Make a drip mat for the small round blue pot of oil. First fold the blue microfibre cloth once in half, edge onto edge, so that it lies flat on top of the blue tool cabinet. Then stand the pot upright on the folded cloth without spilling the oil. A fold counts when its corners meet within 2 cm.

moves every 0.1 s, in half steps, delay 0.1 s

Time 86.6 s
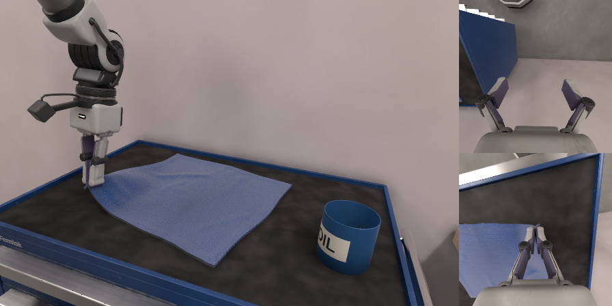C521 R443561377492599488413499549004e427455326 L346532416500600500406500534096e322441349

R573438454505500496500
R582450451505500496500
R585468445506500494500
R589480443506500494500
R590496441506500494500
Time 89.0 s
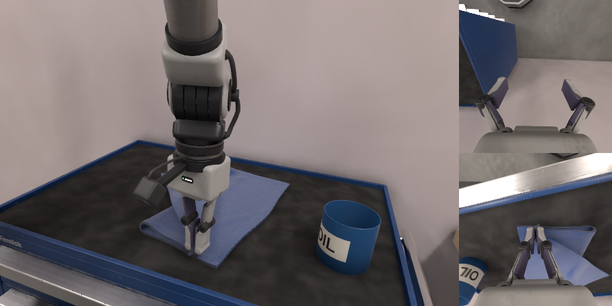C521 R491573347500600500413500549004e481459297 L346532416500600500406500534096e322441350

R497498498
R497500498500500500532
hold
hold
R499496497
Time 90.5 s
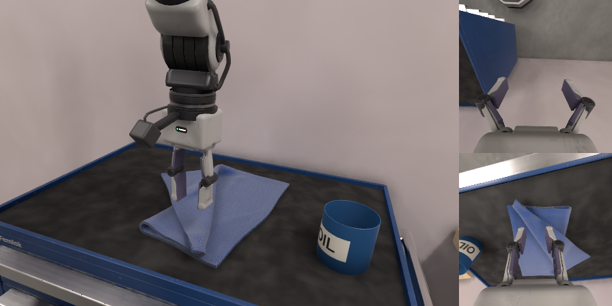C521 R486560363500600499412501547036e466453307 L346532416500600500406500534096e322441350

R463504608502494501500
R464504606502492501500
R465502604503492502500
R465502604503494502500
R464506606503494502500
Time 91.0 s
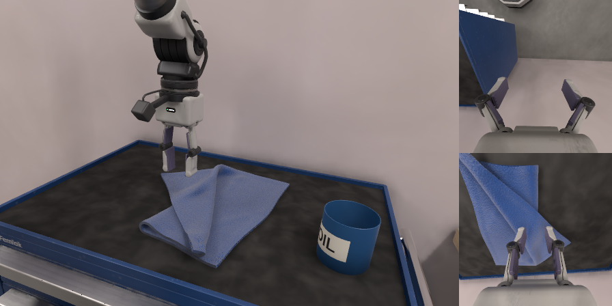C521 R477560391500600499409500542036e452465328 L346532416500600500406500534096e322441349

R465514604503494499500
R467524596503494499500
R476540569
R486552540
R495548516
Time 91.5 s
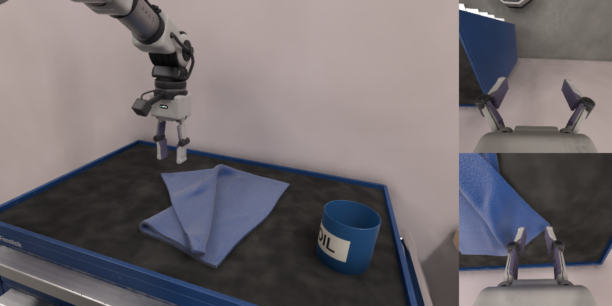C521 R470568412500600499408501538036e447485341 L346532416500600500406500534096e322441349

R500534504
R501518498
hold
hold
hold
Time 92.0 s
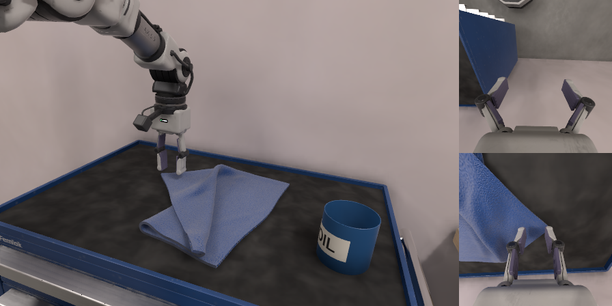C521 R470573413500600500408500538036e447488343 L346532416500600500406500534096e322441349

hold
hold
R500498496
R501498494
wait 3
R498502499
R499512502
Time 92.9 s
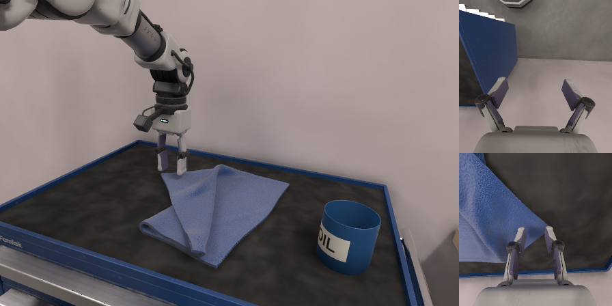C521 R470573413500600500408500539036e447488342 L346532416500600500406500534096e322441349

R498518503
R499520502500502500500
R500514500
R499510497
R500506496
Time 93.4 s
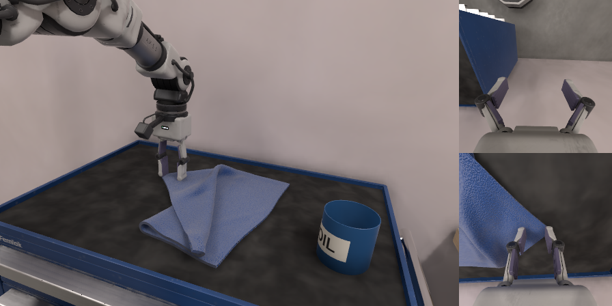C521 R470577414500600500408500539036e447492344 L346532416500600500406500534096e322441349

hold
R500506496500500500494
R503506495
R504504493500500500490
R504506493
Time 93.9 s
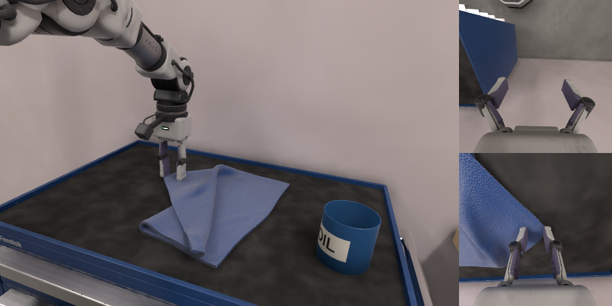C521 R471577413501600500408500539025e448492344 L346532416500600500406500534096e322441349

R504506493499500502492
R506504494
R506506494500500500494
R506506494
R504504493500500500496
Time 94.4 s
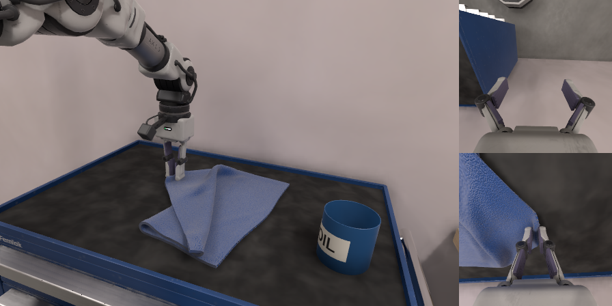C521 R472577413500600500408500539011e448492343 L346532416500600500406500534096e322441349

R504504493
R503504495
R506504494
hold
hold
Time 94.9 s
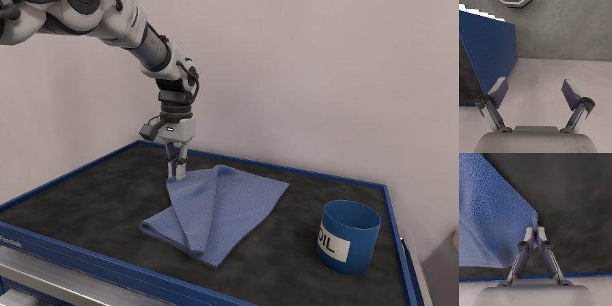C521 R473577412500600500408500539006e449492343 L346532416500600500406500534096e322441349

hold
hold
hold
hold
R499498497
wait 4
R499498497
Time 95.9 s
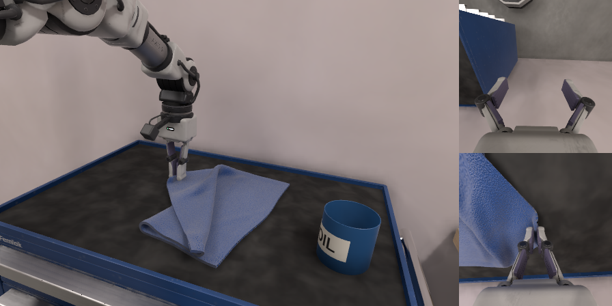C521 R473577413500600500408500539006e449492343 L346532416500600500406500534096e322441349

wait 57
R503482495
R508464493500498500500
R523442492502490497500
R540428491506480494500
R560424489508474491500
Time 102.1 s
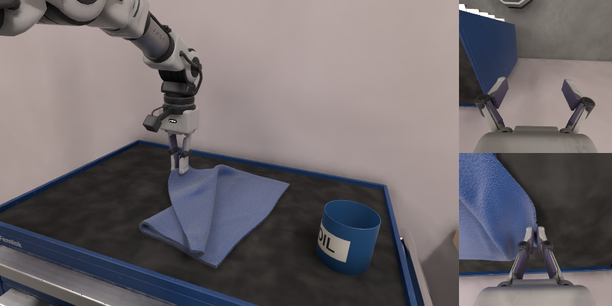C521 R477569412502600501406501535006e451485340 L346532416500600500406500534096e322441349

R573436487507470488500
R585452489507468488500
R592464489510466487500
R596480486510466487500
R597494485508466486500
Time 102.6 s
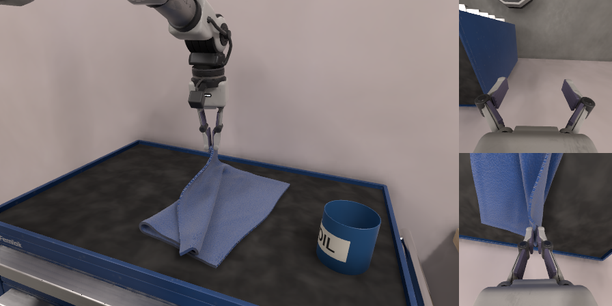C521 R497555410509599510401509508006e461481333 L346532416500600500406500534096e322441349

R594514485508466486500
R591530486508468486500
R580546489509470489500
R568560491508474491500
R548564493505484491500
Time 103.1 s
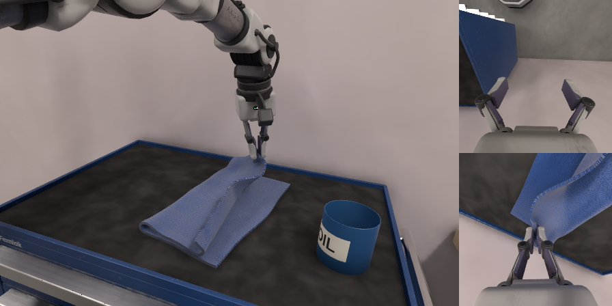C521 R521562407514597521404518481006e473490330 L346532416500600500406500534096e322441349

R528558496
R509542496
R500528496
R498512496
hold
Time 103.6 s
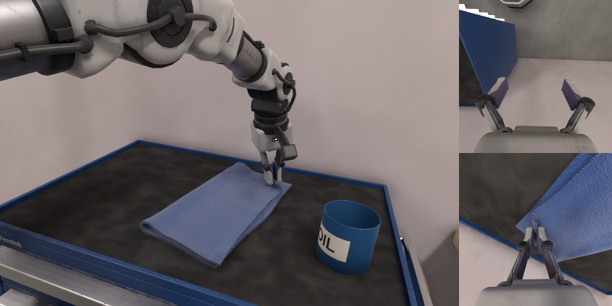C521 R526574406516596522405521477006e475497331 L346532416500600500406500534096e322441349

hold
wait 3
R494498499
hold
R495498497
hold
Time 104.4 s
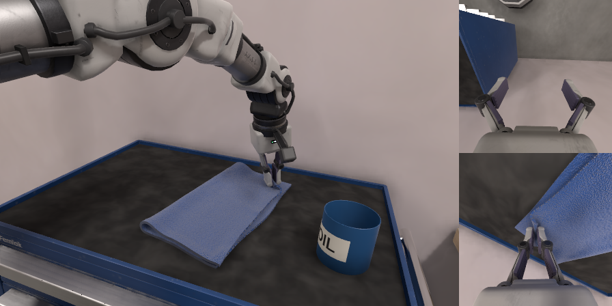C521 R526574406516596523405521477006e475497331 L346532416500600500406500534096e322441349

hold
R498498496500500500530
hold
R497496498
hold
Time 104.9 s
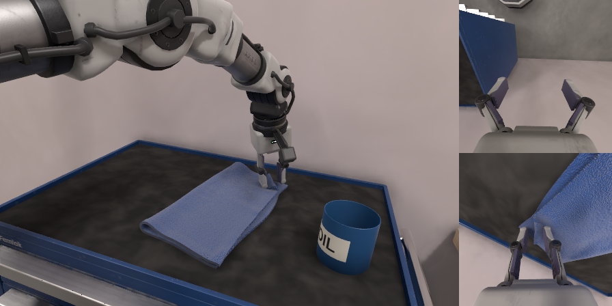C521 R526574406516596522405521477036e475497331 L346532416500600500406500534096e322441349

hold
hold
R496494495
R494476494
R495454493500502500500
R495440493500514504500
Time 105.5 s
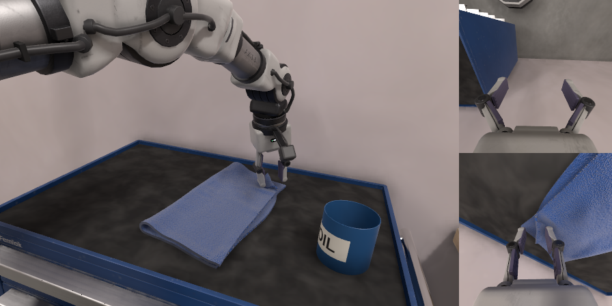C521 R526571406516596522405521477036e475494330 L346532416500600500406500534096e322441349

R495436488499524506500
R498438483496532507500
R501440478496536507540
R506448466497536510540
R509456457497536510540
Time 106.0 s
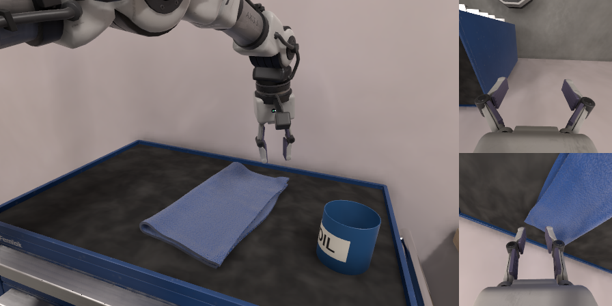C521 R526556403516597517401516500050e475487328 L346532416500600500406500534096e322441349

R514468448495536509535
R517476443496536507500
R520486442496536507500
R521492440497536510500
R521494440497536510500
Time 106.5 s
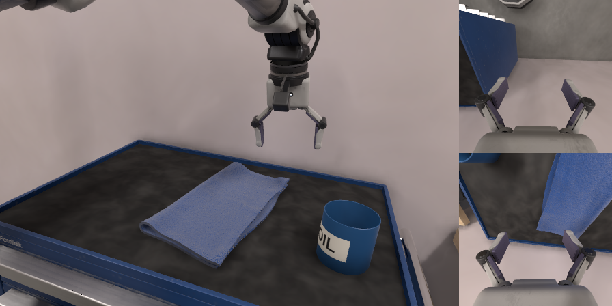C521 R531550390512599510405509531096e479480320 L346532416500600500406500534096e322441349

R522494439495536509500
R519494439495534509500
R519496439495534509500
R520496442496536507500
R520496442496536507500
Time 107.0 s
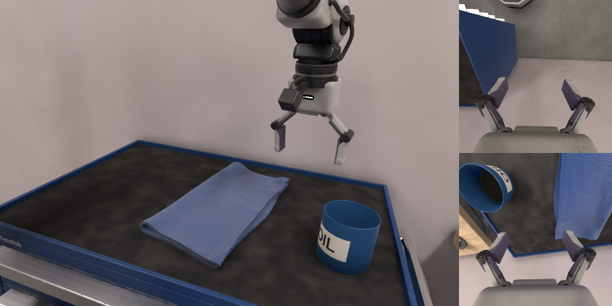C521 R537549375506600504419503559096e485477311 L346532416500600500406500534096e322441349

R520494442496536507500
R519494439495534509500
R523498432496526507500
R527504426498518503500
R525518433499510502500
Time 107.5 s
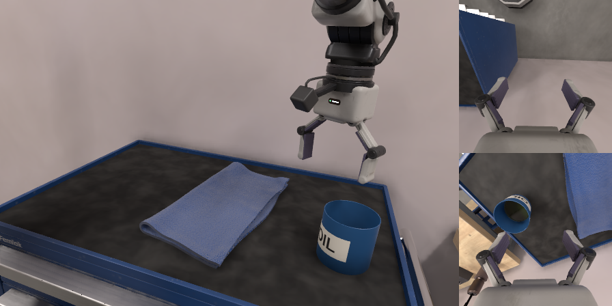C521 R543549359501600501439500579096e492475299 L346532416500600500406500534096e322441349

R517530447
R508534470
R500526488
R498514496
hold
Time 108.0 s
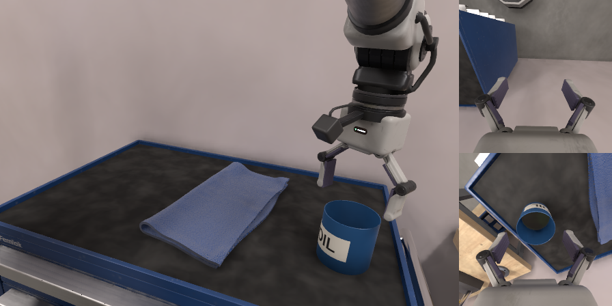C521 R547557350500600500441500581096e496477295 L346532416500600500406500534096e322441350

hold
hold
hold
R491492520
R482484543501498498460
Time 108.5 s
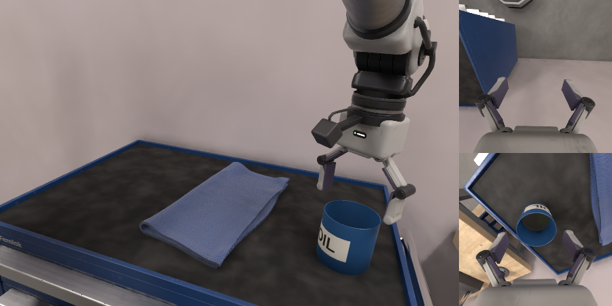C521 R547557350500600500441500581096e496477296 L346532416500600500406500534096e322441350

R476482569506492494460
R472486588510488490460
R469496597515484486460
R468504602516482484460
R468512602516480484460
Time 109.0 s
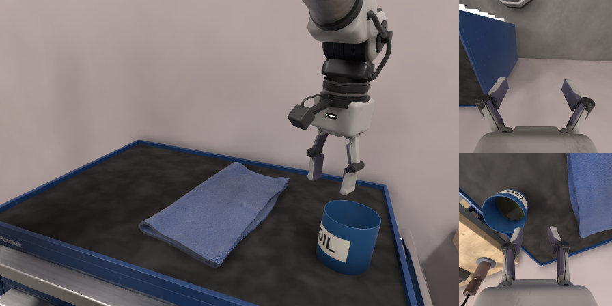C521 R541555371507599507434499575029e488479310 L346532416500600500406500534096e322441349

R469514605519480483500
R466514605519480483500
R468516602518480485500
R471530594515484486500
R474546580513488489500
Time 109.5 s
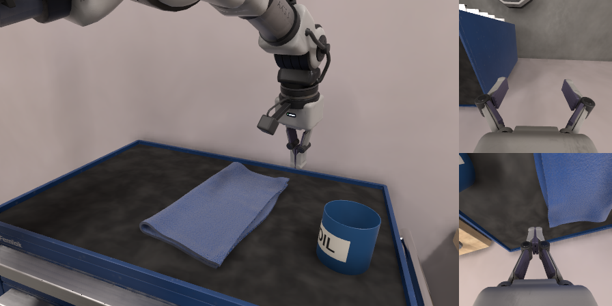C521 R534559398518596522422500563000e479488325 L346532416500600500406500534096e322441349

R481558556508492493500
R489560531
R494548510
R497532501
R498518496
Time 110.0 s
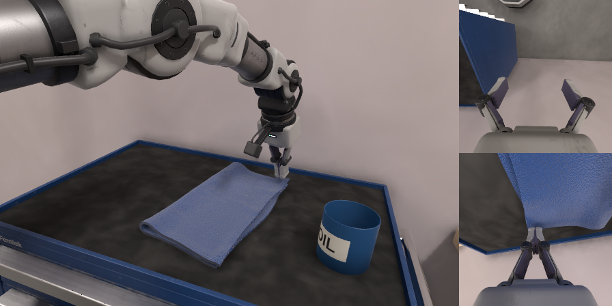C521 R531573409520594527419500559000e476501331 L346532416500600500406500534096e322441349

R498512496
R498506496
R498504496
hold
hold
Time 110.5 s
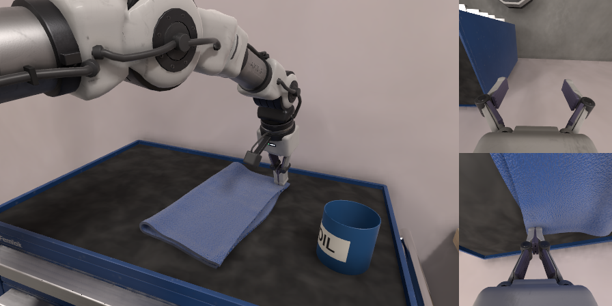C521 R532576409520594527419500559000e477502331 L346532416500600500406500534096e322441349

hold
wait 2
R496486495
R494470494
R495450493
R493438492
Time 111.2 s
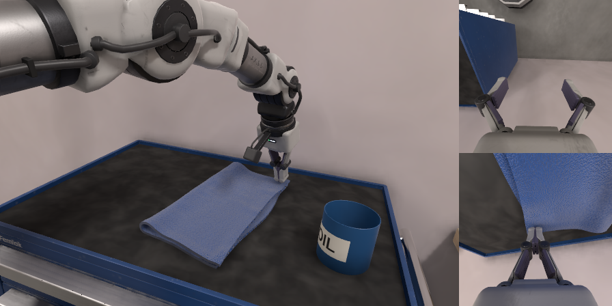C521 R531571409520594528419500559000e476498330 L346532416500600500406500534096e322441349

R493442492
R492458493
R496478495
R497492498
hold
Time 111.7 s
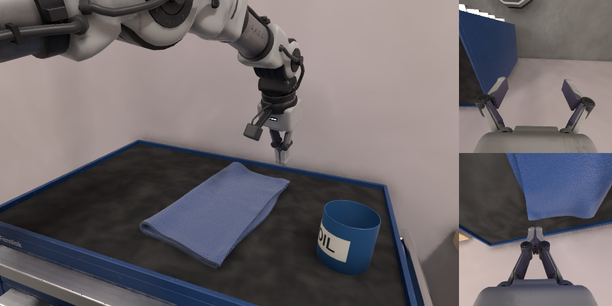C521 R531562408520594528419500559000e476493329 L346532416500600500406500534096e322441349

hold
R499476490
R499456481500502500500
R507442456494508506500
R516448428488514512540
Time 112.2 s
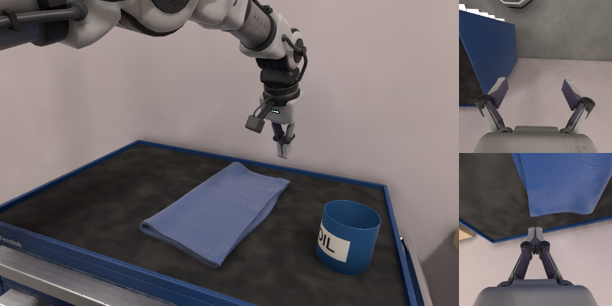C521 R532555404520595526421500561000e477487326 L346532416500600500406500534096e322441349

R525464406485516514540
R526480395485518514540
R528490392484520516540
R528490392484520516540
R528492389481520517540
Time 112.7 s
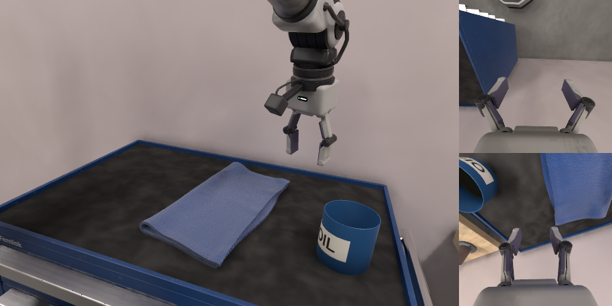C521 R539550379509599512432498573073e485478312 L346532416500600500406500534096e322441349

R526492392482518515524
R527496393486516513500
R526502399488512509500
R521516417492508507500
R514530441
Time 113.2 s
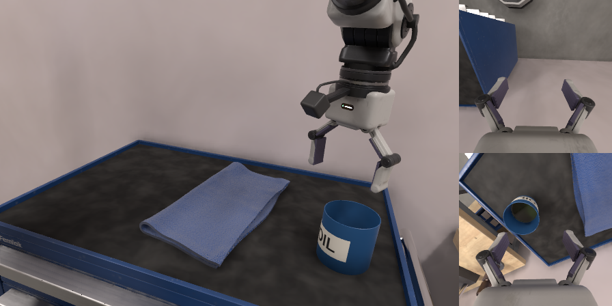C521 R546551354500600501441499581096e494475297 L346532416500600500406500534096e322441349

R506534466
R499526486
R496514495
hold
hold
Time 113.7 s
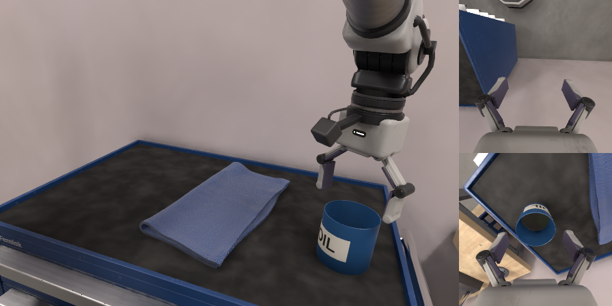C521 R547557350500600500441500581096e496477294 L346532416500600500406500534096e322441350

R498496496
hold
hold
R498508499
R500522500
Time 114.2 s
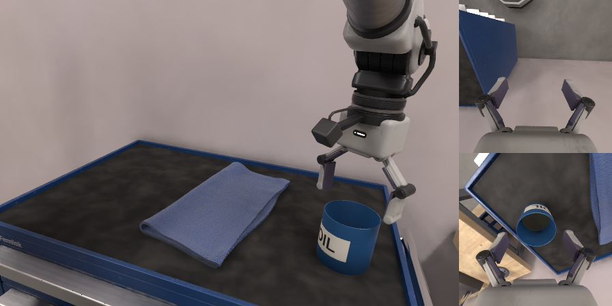C521 R547557350500600500441500581096e496477294 L346532416500600500406500534096e322441350

R500538500
R498548499
R497546498
R497536498
R497522498
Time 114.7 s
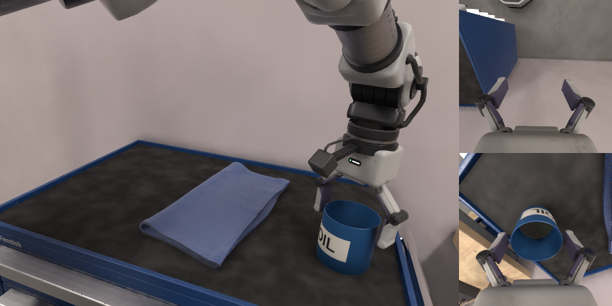C521 R548568350499600500441500581096e498482297 L346532416500600500406500534096e322441349

R497514498
R497506498
hold
hold
R497498498500500500477
hold
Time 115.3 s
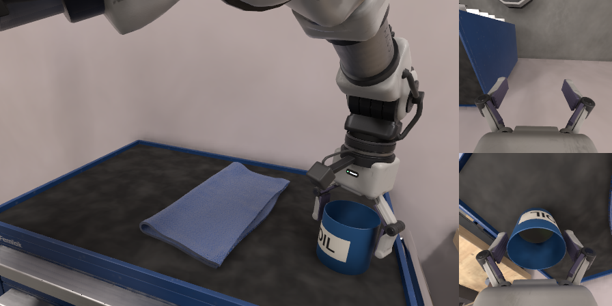C521 R548571350500600500441500581096e498484298 L346532416500600500406500534096e322441350

hold
hold
hold
R497496498
hold
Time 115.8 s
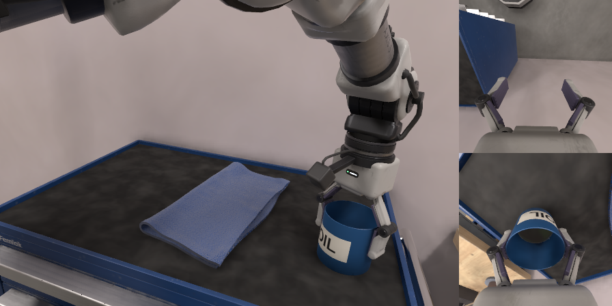C521 R548571351499600500441500581079e498484298 L346532416500600500406500534096e322441350

hold
hold
hold
hold
R497494498
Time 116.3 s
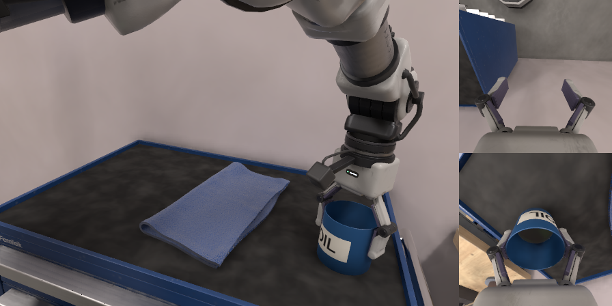C521 R548571351499600500441500581079e498484298 L346532416500600500406500534096e322441350

hold
hold
hold
R497484498
R494470499
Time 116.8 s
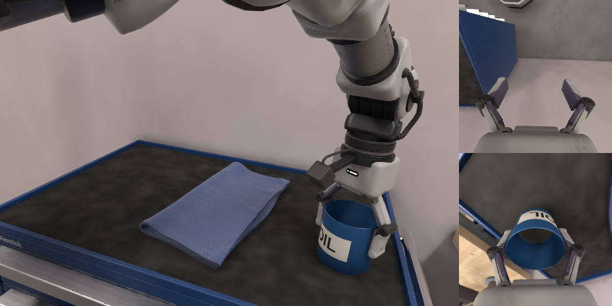C521 R548570351499600500441500581079e498483297 L346532416500600500406500534096e322441349

R485452505
R476444514
R455446529
R434460545
R418476557
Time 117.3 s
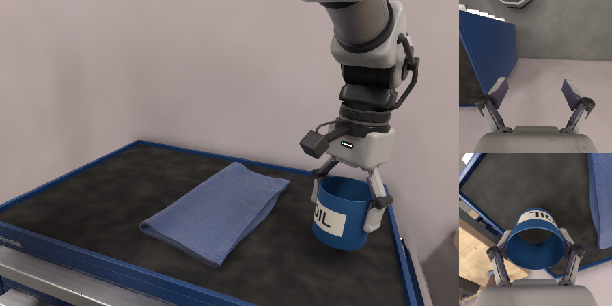C521 R541559355500600500441500581079e493475299 L346532416500600500406500534096e322441350

R413490563500500500500
R409494565
R410496563
R413496563
R414498561
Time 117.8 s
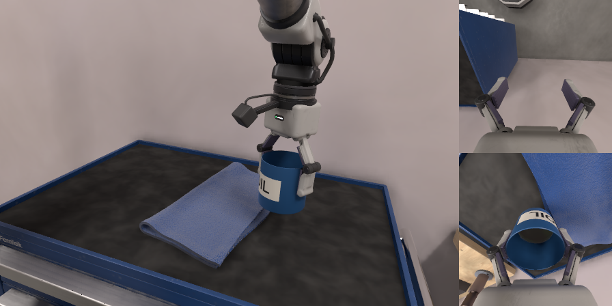C521 R520557372501600499441501581079e480470312 L346532416500600500406500534096e322441349

R421504556
R431510548
R450522534
R467532520
R482536511
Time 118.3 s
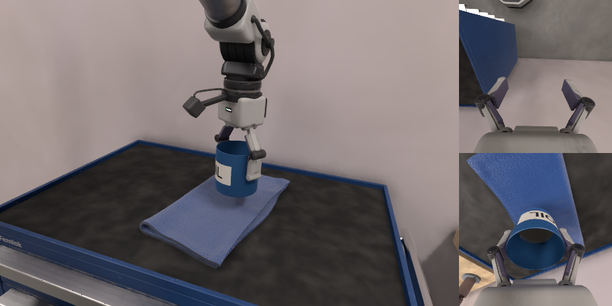C521 R504561384500600499441501581079e470471322 L346532416500600500406500534096e322441349

R492528502
R497514498
hold
hold
hold
